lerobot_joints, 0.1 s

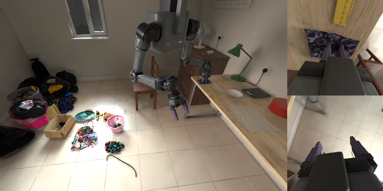R joints -16 8 0 122 -16 -71 21, 445 -249 1013, 57 0 -82, 0 -100 0, 94. L joints -10 8 74 75 -48 -75 -57, 119 622 813, 0 0 -100, -50 -87 0, 28. Torso joints 608. Base. Camera 762 -790 1607, -65 47 -60, 59 81 0
{"right_j1.pos": -16.3, "right_j2.pos": 7.8, "right_j3.pos": 0.3, "right_j4.pos": 122.4, "right_j5.pos": -16.2, "right_j6.pos": -70.6, "right_j7.pos": 21.2, "right_grip.pos": 100, "left_j1.pos": -9.6, "left_j2.pos": 7.5, "left_j3.pos": 74.3, "left_j4.pos": 75.1, "left_j5.pos": -47.9, "left_j6.pos": -74.9, "left_j7.pos": -57.1, "left_grip.pos": 29, "t1.pos": 607.7, "forward.pos": 0.0, "left.pos": 0.0, "turn_left.pos": 0.0}

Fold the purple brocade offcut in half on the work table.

{"right_j1.pos": -16.3, "right_j2.pos": 7.7, "right_j3.pos": 0.5, "right_j4.pos": 122.5, "right_j5.pos": -16.4, "right_j6.pos": -70.7, "right_j7.pos": 21.1, "right_grip.pos": 100, "left_j1.pos": -9.9, "left_j2.pos": 7.5, "left_j3.pos": 73.9, "left_j4.pos": 74.9, "left_j5.pos": -47.4, "left_j6.pos": -74.3, "left_j7.pos": -57.2, "left_grip.pos": 20, "t1.pos": 607.3, "forward.pos": 0.2, "left.pos": 0.2, "turn_left.pos": 0.0}
